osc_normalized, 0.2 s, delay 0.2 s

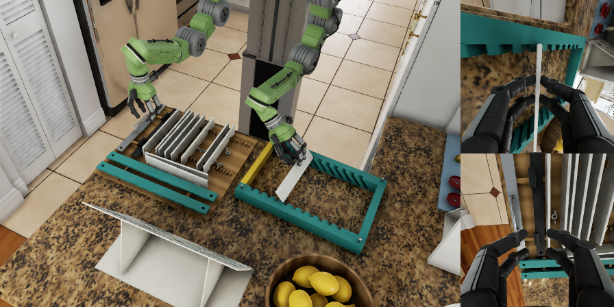R 556 -237 134, 0 0 -100, 3 100 0, 29, tips 18 -23 147, 18 23 147, -18 23 147, -18 -22 146. L 453 315 71, 11 70 -71, 3 71 70, 1, tips 18 10 146, 18 -8 146, -18 -8 146, -18 9 146. Base. Camera 1399 477 1053, -63 -28 -72, -44 90 3

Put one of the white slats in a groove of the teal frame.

[0.000, 0.000, 0.000, 0.000, 0.000, 0.000, 0.53, 0.000, 0.000, 0.000, 0.000, 0.000, 0.000, 0.000, 0.000, 0.000, 0.000, 0.000, 0.000, 0.007, 0.059, -0.064, 0.000, 0.025, 0.027, 1.00, 0.000, 0.000, 0.000, 0.000, 0.000, 0.000, 0.000, 0.000, 0.000, 0.000, 0.000, 0.000, 0.000, 0.000, 0.000]
